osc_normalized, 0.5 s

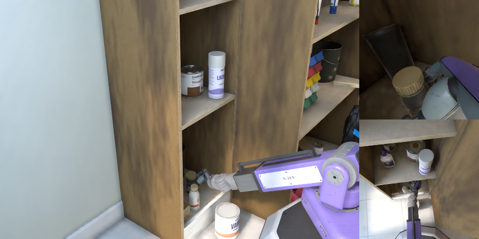R 500 -524 58, 77 -28 -57, -35 -94 0, 72, tips 15 4 122, 21 91 122, 4 91 123, -13 92 120, -28 91 104. Camera 687 1023 1189, -8 -89 -45, -100 10 -2

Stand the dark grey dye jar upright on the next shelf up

[0.000, 0.000, 0.000, 0.000, 0.000, 0.000, 0.03, 0.000, 0.081, 0.000, 0.000, -0.090, 0.004, 0.000, -0.094, 0.000, 0.000, -0.097, 0.000, 0.005, -0.089, 0.023]
